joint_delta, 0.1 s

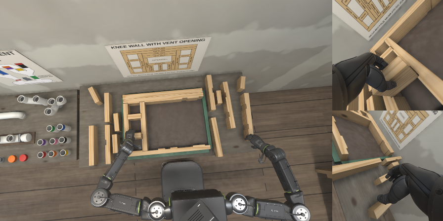R joints 83 107 -84 121 102 -53 -19, 375 -414 249, -1 0 -100, 88 48 -1, 49, tips 13 9 104, 18 70 105, 4 70 106, -10 70 103, -23 71 92. L joints 88 81 -106 113 58 -44 44, 487 368 149, -2 -1 -100, -100 3 2, 32, tips 12 -16 104, 18 -60 105, 3 -60 105, -11 -60 102, -23 -59 92. Torso joints 738. Base. Camera 386 135 1460, 20 -1 -98, -7 -100 0

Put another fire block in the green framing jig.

R500499500500500500500501t500500501i500500500m500500500r500501500l500500500 L486499495493494527508485t502461484i499519494m501510497r501505499l502503499 B500500500
